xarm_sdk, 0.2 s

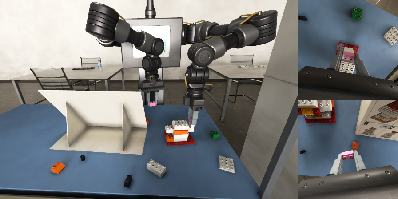R 309 -4 132, 1 0 -100, 26 -97 0, 31. L 444 173 103, 0 0 -100, 100 5 0, 37. Base. Camera 996 -26 436, -92 1 -38, 2 100 -2
right.set_servo_cartesian([308.9, -4.3, 132.1, 180.0, -0.4, 14.9])
right.set_gripper_position(237)
left.set_servo_cartesian([443.9, 173.2, 102.7, -179.8, -0.1, 92.6])
left.set_gripper_position(288)
base.move(0.0, 0.0, 0.0)

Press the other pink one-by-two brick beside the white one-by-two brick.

right.set_servo_cartesian([309.1, -4.3, 132.0, 180.0, -0.4, 14.9])
right.set_gripper_position(3)
left.set_servo_cartesian([443.8, 173.4, 102.6, -179.9, -0.1, 92.7])
left.set_gripper_position(358)
